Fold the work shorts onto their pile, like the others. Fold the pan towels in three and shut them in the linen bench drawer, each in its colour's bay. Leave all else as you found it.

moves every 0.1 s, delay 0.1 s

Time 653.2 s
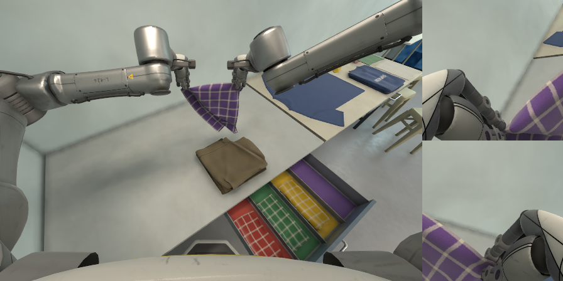C551 R528584387494598517488483598000t518546634i525562638m506554636r489551632e605498316 L479584386504598517492517402000t517460635i525446636m506447636r489448631e392553319 E500552

Ri499504500 Lt502478492
Ri499504501 Lt502478492
Lt502478492
Lt502478492
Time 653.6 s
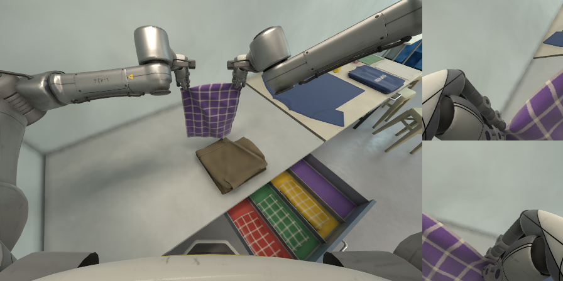C551 R528584387494598517487483598000t518548633i524567639m506555637r489551632e605498316 L479584386504598517492517402000t517460635i525446636m506447636r489448631e392553318 E500552

Ri500504501 Lt502478492
Lt502478492
Ri500503500 Lt502478492
Ri501503500 Lt502478492
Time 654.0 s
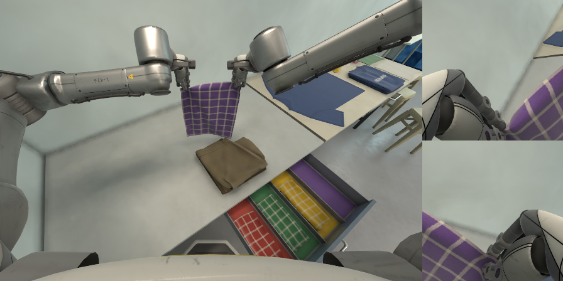C551 R528584387494598517487483598000t519552631i524572639m506556637r489551632e605498316 L479584386504598517492517402000t517460635i525446636m506447636r489448631e392553318 E500552

Ri501503500 Lt502478492
Ri501503500 Lt502478492
R500499499i500503500 Lt502478492
Ri500503500 Lt502478492
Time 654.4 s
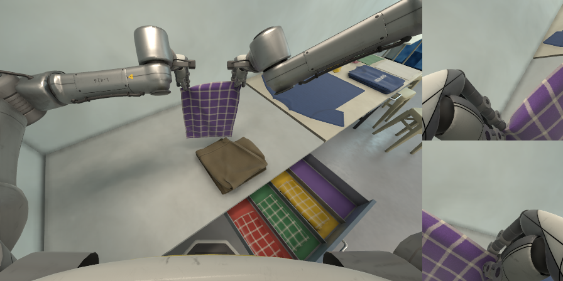C551 R528584387494598517487483598000t519553631i525575639m506556637r489551632e605498316 L479584386504598517492517402000t517460635i525446636m506447636r489448631e392553318 E500552

Ri500503500 Lt502478492
Ri500503500 Lt502478492
Ri500503500 Lt502478492
Ri500503500 Lt502478492
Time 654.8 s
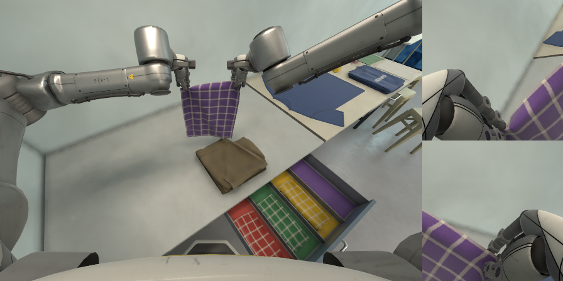C551 R528584387494598517487483598000t519553631i525579639m506556637r489551632e605498316 L479584386504598517492517402000t517460635i525446636m506447636r489448631e392553318 E500552

Ri500503500 Lt502478492
Ri501503500 Lt502478492
Ri501503500 Lt502478492
Ri501503500 Lt502478492
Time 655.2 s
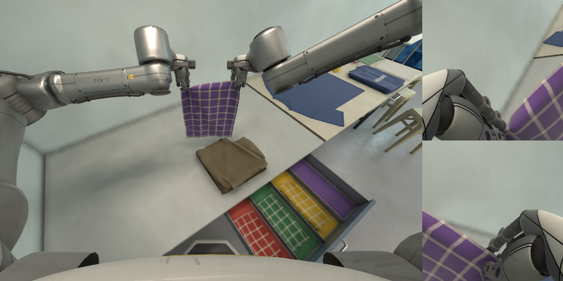C551 R528584387494598517487483598000t519553631i526583639m506556637r489551632e605498316 L479584386504598517492517402000t517460635i525446636m506447636r489448631e392553318 E500552

Ri500503500 Lt502478492
Ri500503500 Lt502478492
Ri500503500 Lt502478492
Ri500503499 Lt502478492
Ri500503499 Lt502478492
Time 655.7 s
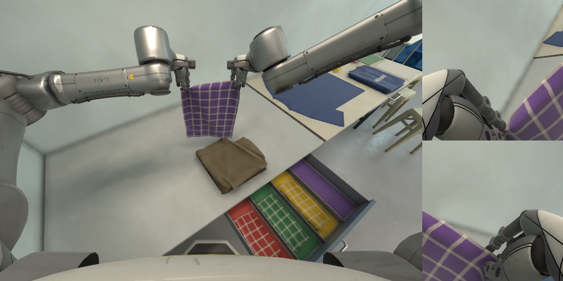C551 R528584387494598517487483598002t519553631i526587639m506556637r489551632e605498316 L479584386504598517492517402000t517460635i525446636m506447636r489448631e392553318 E500552

Lt502478492
Ri500498500 Lt502478492
Ri500503499 Lt502478492
Ri501492500 Lt502478492
Ri502492500 Lt502478492
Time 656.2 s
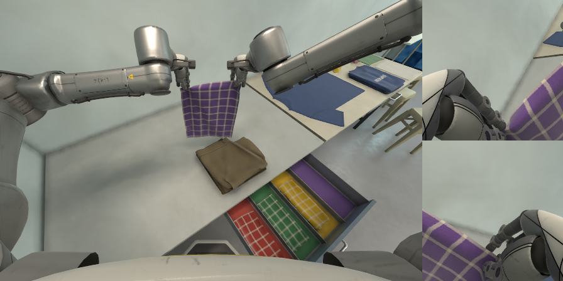C551 R528584387494598517487483598003t519553631i526589638m506556637r489551632e605498316 L479584386504598517492517402000t517460635i525446636m506447636r489448631e392553318 E500552

Ri502493500 Lt502478492
Ri501493499 Lt502478492
Ri500493499 Lt502478492
Lt502478492
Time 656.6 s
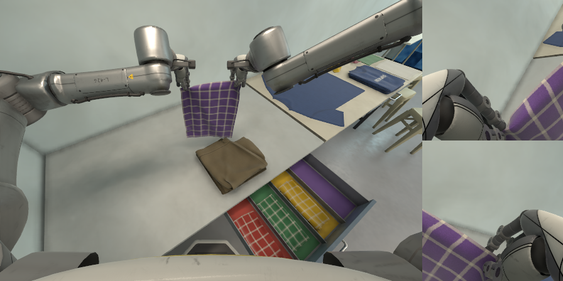C551 R528584387494598517487483598000t519553631i528578638m506556637r489551632e605498316 L479584386504598517492517402000t517460635i525446636m506447636r489448631e392553318 E500552

Ri500496500 Lt502478492
Ri499496500 Lt502478492
Ri499496500 Lt502478492
Ri499495499 Lt502478492
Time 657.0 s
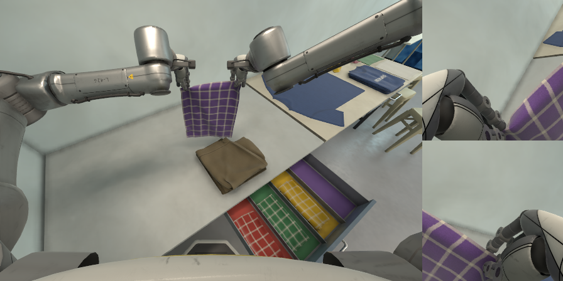C551 R528584387494598517487483598000t519553631i527572637m506556637r489551632e605498316 L479584386504598517492517402000t517460635i525446636m506447636r489448631e392553318 E500552

Ri499494499 Lt502478492
Lt502478492
Ri499495499 Lt502478492
R500499499i499495499 Lt502478492
Ri499494499 Lt502478492
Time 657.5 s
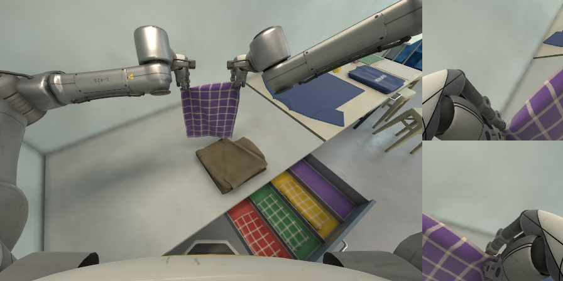C551 R528584387494598517487483598000t519553631i527568637m506556637r489551632e605498316 L479584386504598517492517402000t517460635i525446636m506447636r489448631e392553318 E500552

Lt502478492
Ri499494499 Lt502478492
Ri499493498 Lt502478492
Lt502478492
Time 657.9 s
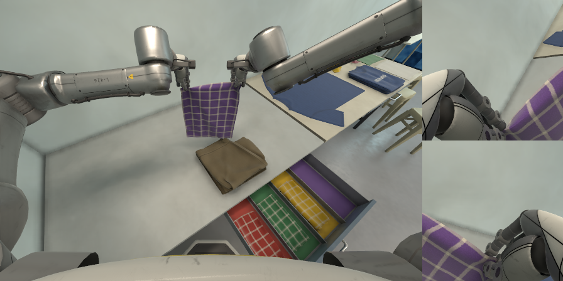C551 R528584387494598517487483598000t519553631i527567637m506556637r489551632e605498316 L479584386504598517492517402000t517460635i525446636m506447636r489448631e392553318 E500552

Lt502478492
Lt502478492
Lt502478492 B497498500
Lt502478492 B490494500
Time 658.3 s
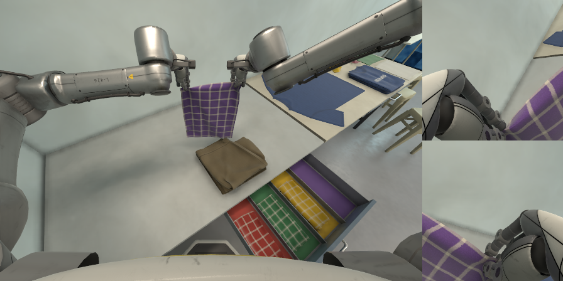C551 R528584387494598517487483598000t519553631i527566637m506556637r489551632e605498316 L479584386504598517492517402000t517460635i525446636m506447636r489448631e392553318 E500552

L501498497501499500500t502478492 B482488500
Lt502478492 B474483500
Lt502478492 B467479500
Lt502478492 B460474500
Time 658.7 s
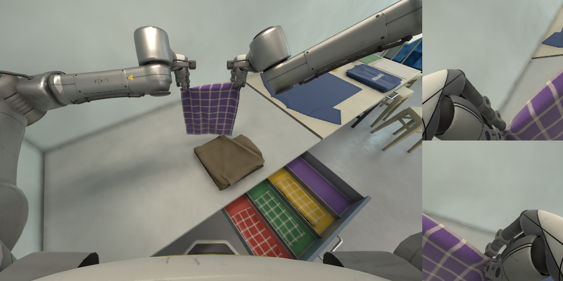C552 R528584386494598516487483598000t519553631i527566637m506556637r489551632e607498315 L479585385505598517493518402000t517460635i525446636m506447636r489448631e393553317 E500552

Lt502478492 B454470500
R501500499 Lt502478492 B449467500
Lt502478492 B446465500
Lt502478492 B443463500
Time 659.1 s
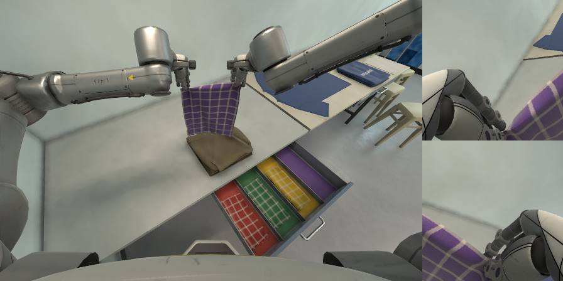C551 R528584386494598516487483598000t519553631i527566637m506556637r489551632e608498313 L479584385504598518493518402000t517460635i525446636m506447636r489448631e394553315 E500552

Lt502478492 B442463500
Lt502478492 B441462500
Lt502478492 B442463500
Lt502478492 B444464500
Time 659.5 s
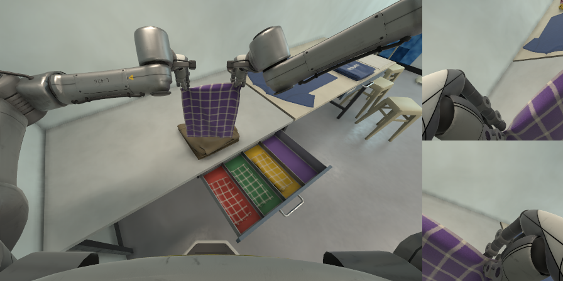C551 R528584387494598517487483598000t519553631i527566637m506556637r489551632e605498317 L479584385504598518493518402000t517460635i525446636m506447636r489448631e392553319 E500552

Lt502478492 B448466500
Lt502478492 B452469500
Lt502478492 B457473500
Lt502478492 B463477500
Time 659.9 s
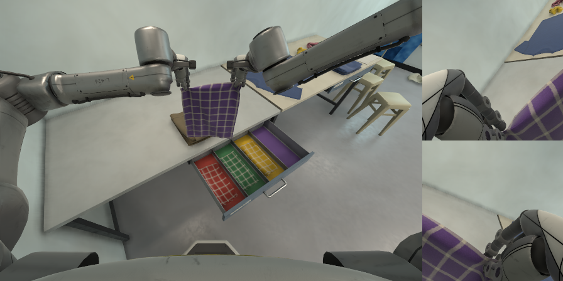C551 R528584387494598517487483598000t519553631i527566637m506556637r489551632e604499317 L479584386504598518493518402000t517460635i525446636m506447636r489448631e391553319 E500552

Lt502478492 B470481500
Lt502478492 B478486500
Lt502478492 B487491500
Lt502478492 B495495500
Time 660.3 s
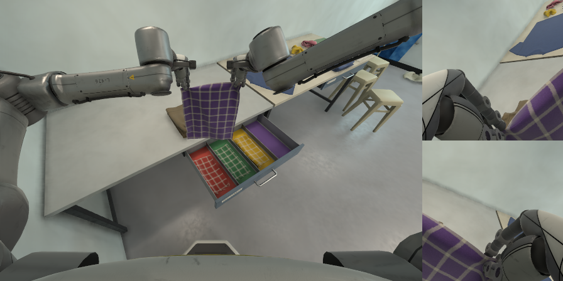C551 R528584387494598517487483598000t519553631i527566637m506556637r489551632e604499318 L479584386504598518493518402000t517460635i525446636m506447636r489448631e391553320 E500552

Lt502478492 B500495502
Lt502478492 B503490506
L500499498t502478492 B505483511
Lt502478492 B507475516
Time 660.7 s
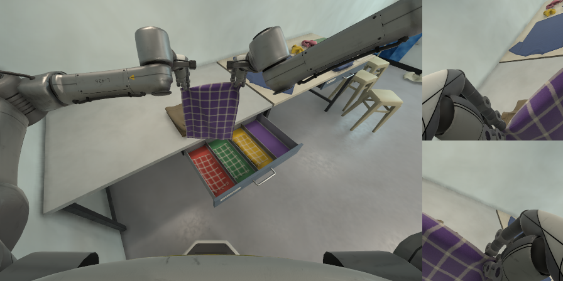C551 R528585387494598516487483598000t519553631i527566637m506556637r489551632e606499317 L479585386504598518493518402000t517460635i525446636m506447636r489448631e393553319 E500552

Lt502478492 B509467519
Lt502478492 B512460523
Lt502478492 B514455527
Lt502478492 B515450530
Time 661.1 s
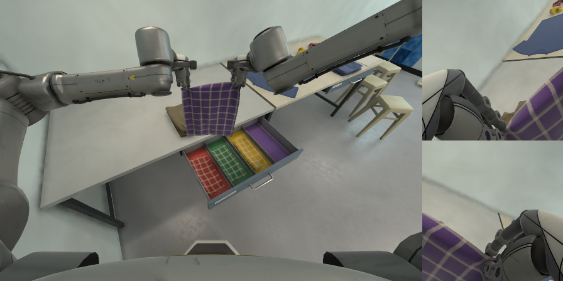C551 R528584387494598517487483598000t519553631i527566637m506556637r489551632e606499317 L479584386504598518492518402000t517460635i525446636m506447636r489448631e393553320 E500552

Lt502478492 B516445533
Lt502478492 B518440536
Lt502478492 B519436538
Lt502478492 B520434540
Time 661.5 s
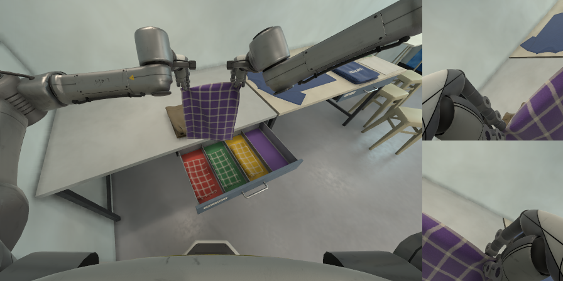C551 R528584387494598517487483598000t519553631i527566637m506556637r489551632e606498317 L479585386504598518493518402000t517460635i525446636m506447636r489448631e393553319 E500552

Lt502478492 B521432541
Lt502478492 B521431541
Lt502478492 B521431541
Lt502478492 B521431541
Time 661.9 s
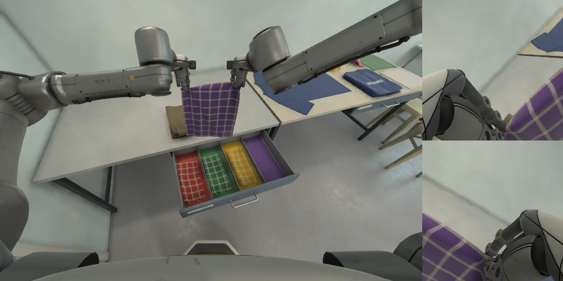C551 R528584387494598517487483598000t519553631i527566637m506556637r489551632e605499317 L479585386504598518493518402000t517460635i525445636m506447636r489448631e392553319 E500552

Lt502478492 B520432541
Lt502478492 B519435539
Lt502478492 B519438537
Lt502478492 B518442535
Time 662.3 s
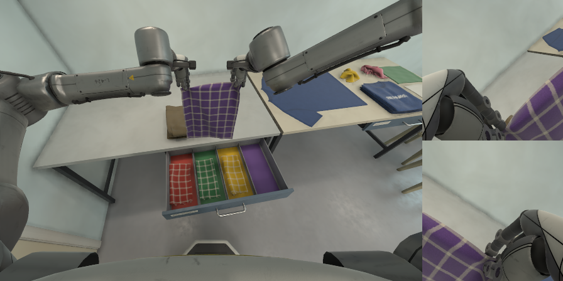C551 R528584387494598517487483598000t519553631i527566637m506556637r489551632e605498317 L479585386504598518492518402000t517460635i525445636m506447636r489448631e391553319 E500552

Lt502478492 B516446532
Lt502478492 B514451529
Lt502478492 B512457525
Lt502478492 B510464522
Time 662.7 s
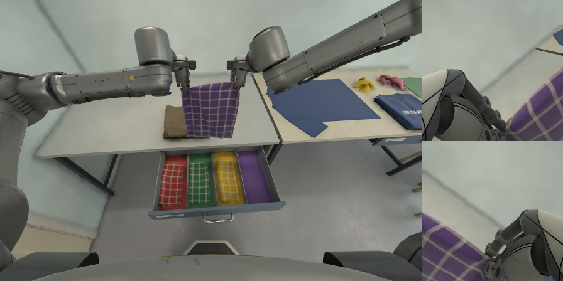C551 R528585387494598516487483598000t519553631i527566637m506556637r489551632e606498318 L479585385504598518492518402000t517460635i525445636m506447636r489448631e392553318 E500552

Lt502478492 B509471518
Lt502478492 B507478513
Lt502478492 B504485509
Lt502478492 B502492504
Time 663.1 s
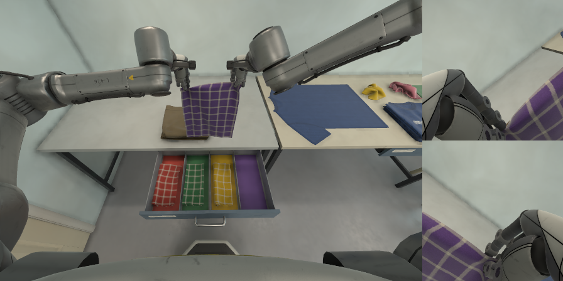C551 R527584387494598517487483598000t519553631i527566637m506556637r489551632e604498316 L478584385504598518492518402000t517460635i525445636m506447636r489448631e391553318 E500552

Lt502478492 B502494501
Lt502478492 B505486500
Lt502478492 B509473500
Lt502478492 B513460500
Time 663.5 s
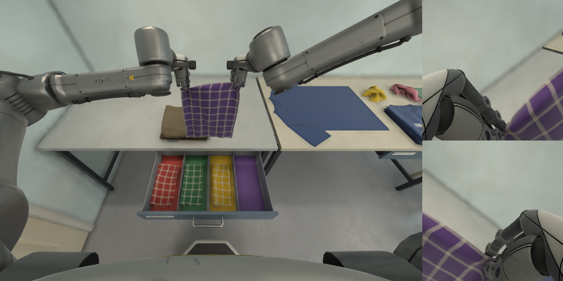C551 R528584387494598517487483598000t519553631i527566637m506556637r489551632e607498317 L479584386505598518493518402000t517460635i525445636m506447636r489448631e393553319 E500552

Lt502478492 B517450500
Lt502478492 B519444500
Lt502478492 B520442500
Lt502478492 B519443500
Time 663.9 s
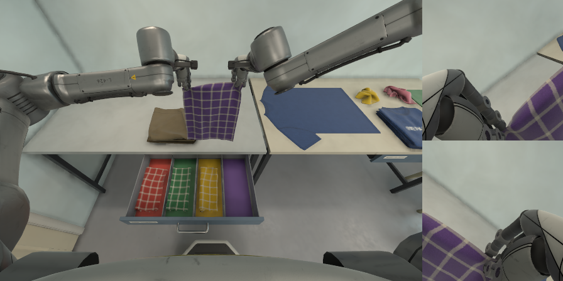C551 R529585387494598516488483598000t519553631i527566637m506556637r489551632e606499316 L480585386504598518492518402000t517460635i525445636m506447636r489448631e393553319 E500552

Lt502478492 B518448500
Lt502478492 B515456500
Lt502478492 B512466500
Lt502478492 B507478499
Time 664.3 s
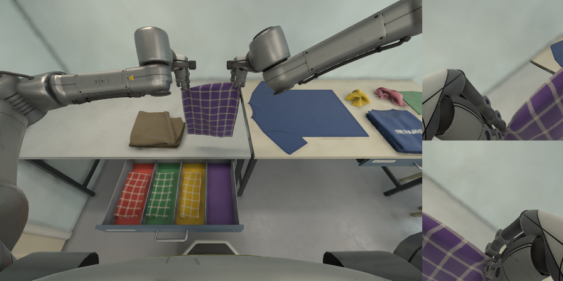C551 R527584387494598517487483598000t519553631i527566637m506556637r489551632e604498316 L479585385504598518492518402000t517460635i525445636m506447636r489448631e391553318 E500552

Lt502478492
Lt502478492
Lt502478492
Lt502478492
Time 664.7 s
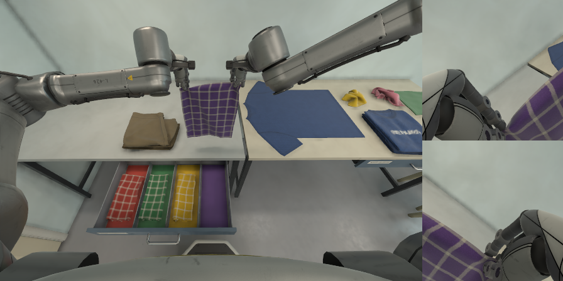C551 R527584386494598516487483598000t519553631i527566637m506556637r489551632e603498316 L478584385504598518493518402000t517460635i525445636m506447636r489448631e390553318 E500552

Lt502478492
Lt502478492
Lt502478492
Lt502478492
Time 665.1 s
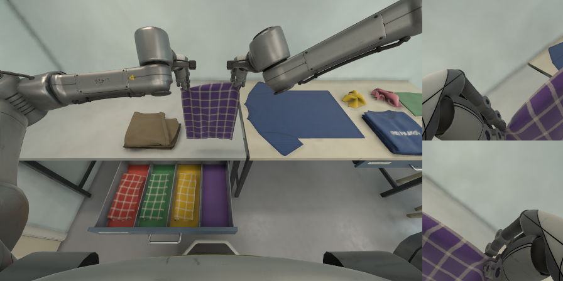C551 R528584387494598516487483598000t519553631i527566637m506556637r489551632e605498316 L479585386504598518492518402000t517460635i525445636m506447636r489448631e392553319 E500552

Lt502478492
Lt502478492
Lt502478492
Lt502478492
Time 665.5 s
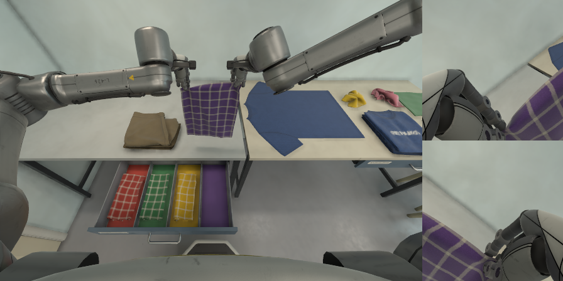C551 R528584387494598517487483598000t519553631i527566637m506556637r489551632e605498317 L479584386504598518493518402000t517460635i525445636m506447636r489448631e392553319 E500552

Lt502478492
Lt502478492
Lt502478492
Lt502478492
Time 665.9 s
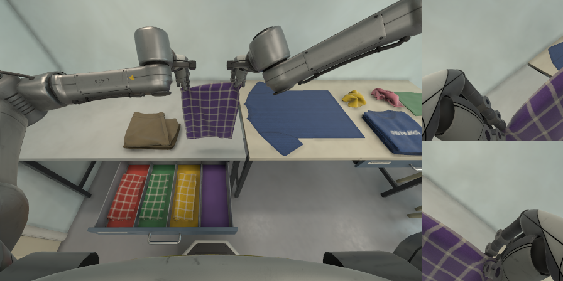C551 R528584387494598516487483598000t519553631i527566637m506556637r489551632e605498316 L479585386504598518493518402000t517460635i525445636m506447636r489448631e392553318 E500552

Lt502478492
Lt502478492
Lt502478492
Lt502478492
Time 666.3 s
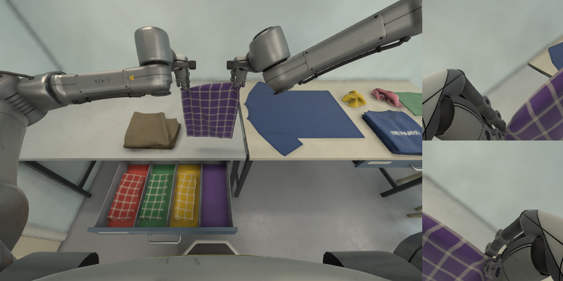C551 R528584387494598517487483598000t519553631i527566637m506556637r489551632e605498317 L479585386504598518493518402000t517460635i525445636m506447636r489448631e392553319 E500552

Lt502478492
Lt502478492
Lt502478492
Lt502478492
